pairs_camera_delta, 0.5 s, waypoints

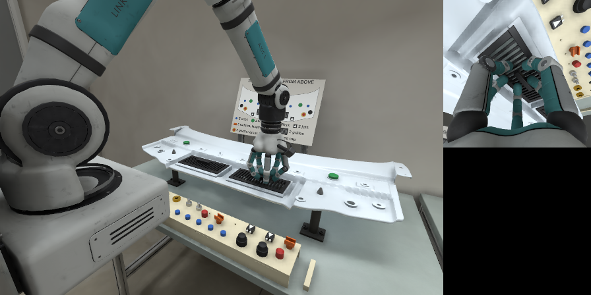R 147 90 691, 0 93 37, -84 -19 50, 39, tips 0 -26 146, 26 -8 146, 17 24 146, -16 23 146, -25 -8 146. Base. Camera 485, 1 -95 -33

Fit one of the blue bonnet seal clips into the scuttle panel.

position x=-32 y=-19 z=-36 rotation rx=-0.3 ry=+0.0 rz=+0.0 grip=-13 thumb thumb_x=+0 thumb_y=+8 thumb_z=-2 index index_x=-9 index_y=+3 index_z=-3 middle middle_x=-6 middle_y=-8 middle_z=-3 ring ring_x=+5 ring_y=-8 ring_z=-3 little little_x=+10 little_y=+3 little_z=-3 | base forward=+0 left=+0 turn_left=+0.0
